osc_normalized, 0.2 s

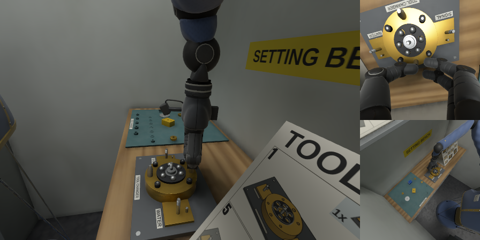R 618 -360 71, 0 0 -100, 58 81 0, 9, tips 0 -15 154, 15 17 160, -15 16 160. Camera 394 -649 328, 49 79 -37, 86 -51 5

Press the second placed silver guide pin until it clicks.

[0.000, 0.001, 0.000, 0.000, 0.000, 0.000, 0.78, 0.000, -0.013, 0.007, 0.000, 0.000, 0.000, 0.000, 0.000, 0.000]
